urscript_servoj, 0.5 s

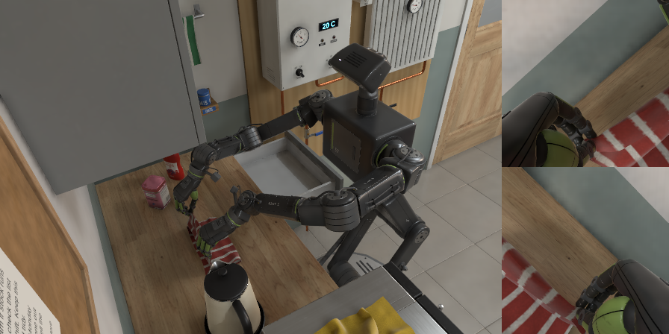R joints 64 24 -45 77 40 -80 25, 647 -158 1018, 1 0 -100, 99 15 1, 0, tips 15 46 122, 19 58 126, 4 55 124, -13 51 121, -27 53 109. L joints 100 19 -114 84 44 -50 85, 650 38 1018, 28 -4 -96, -95 12 -28, 0, tips 17 -46 121, 23 -59 125, 4 -54 124, -13 -52 122, -28 -54 109. Torso joints 466. Base. Camera 798 879 2002, -28 -73 -62, -90 43 -9
servoj([1.1097, 0.4165, -0.7771, 1.3454, 0.6928, -1.3983, 0.4334]) # right
rq_move(255) # right
set_thumb([0.015, 0.046, 0.122]) # right
set_index([0.019, 0.058, 0.126]) # right
set_middle([0.004, 0.055, 0.124]) # right
set_ring([-0.013, 0.051, 0.121]) # right
set_little([-0.027, 0.053, 0.109]) # right
servoj([1.7450, 0.3390, -1.9823, 1.4698, 0.7753, -0.8694, 1.4753]) # left
rq_move(255) # left
set_thumb([0.017, -0.046, 0.121]) # left
set_index([0.023, -0.059, 0.125]) # left
set_middle([0.004, -0.054, 0.124]) # left
set_ring([-0.013, -0.052, 0.122]) # left
set_little([-0.028, -0.054, 0.109]) # left
set_torso([0.466])
set_base([0.000, 0.000, 0.0000])

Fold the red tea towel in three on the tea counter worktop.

servoj([1.0953, 0.4330, -0.7731, 1.3908, 0.6976, -1.4248, 0.4507]) # right
set_thumb([0.019, 0.068, 0.110]) # right
set_index([0.019, 0.040, 0.118]) # right
set_middle([0.005, 0.049, 0.121]) # right
set_ring([-0.013, 0.052, 0.121]) # right
servoj([1.7564, 0.3456, -1.9825, 1.5046, 0.7973, -0.9000, 1.4664]) # left
set_thumb([0.019, -0.067, 0.110]) # left
set_index([0.020, -0.042, 0.119]) # left
set_middle([0.004, -0.050, 0.121]) # left
set_base([0.000, 0.000, 0.0001])
